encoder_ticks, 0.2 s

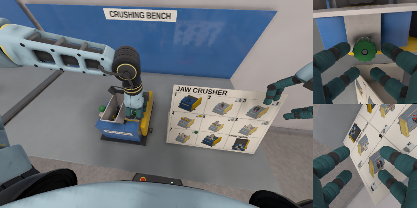R joints 144 81 -109 121 116 -115 15, 331 -333 314, 0 -1 -100, 87 49 0, 36, tips 19 -26 131, 19 26 131, -19 26 131, -19 -26 131. L joints -53 143 65 125 -66 74 70, 357 99 182, 0 0 -100, 99 -12 0, 37, tips 19 27 130, 19 -26 131, -19 -14 128, -19 15 128. Torso joints 637. Camera 127 6 550, 60 5 -80, 9 -100 0
3685,2969,811,3427,3366,739,2218,36,19,-26,131,19,26,131,-19,26,131,-19,-26,131,1448,3671,2784,3465,1296,2887,2850,37,19,27,130,19,-26,131,-19,-14,128,-19,15,128,637

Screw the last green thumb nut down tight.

3686,2968,812,3426,3367,739,2218,37,19,-26,132,19,26,131,-19,26,131,-19,-26,131,1473,3687,2752,3446,1316,2868,3092,40,19,28,131,19,-28,131,-19,-27,131,-19,26,131,637
